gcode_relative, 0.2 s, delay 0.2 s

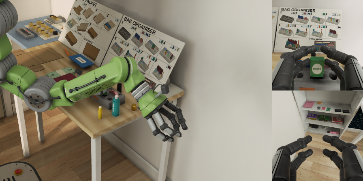R 452 -677 227, 32 -75 -57, -92 -39 0, 23, tips 18 -20 146, 18 19 147, -18 20 146, -18 -20 146. L 498 -138 112, 99 14 -5, 14 -99 1, 6, tips 18 13 143, 18 -9 142, -18 -24 146, -18 23 146. Base. Camera -134 -1261 878, 50 69 -53, 83 -56 6

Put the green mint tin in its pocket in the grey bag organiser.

T1 G91 G1 X0.0 Y0.0 Z0.0 A0.0 B0.0 C0.0 S23.0
T2 G91 G1 X-0.9 Y-0.1 Z-0.1 A0.2 B-1.2 C-0.2 S5.4
